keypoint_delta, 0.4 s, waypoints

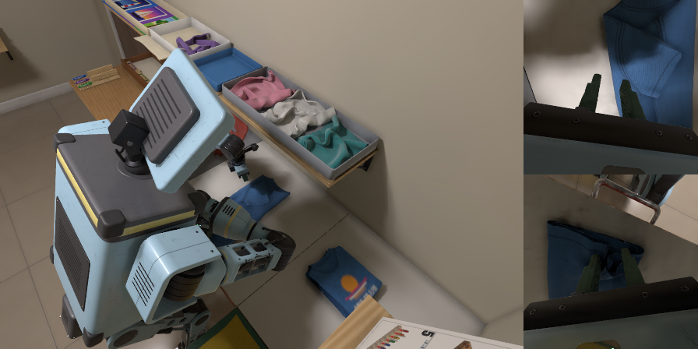R -187 1045 595, 0 100 0, -97 0 26, 32. L -43 979 849, 19 97 17, 35 9 -93, 30. Base. Camera 1831, 3 75 66, 100 -3 0

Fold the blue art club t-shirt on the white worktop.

R500500500492500502508500498 B500500500
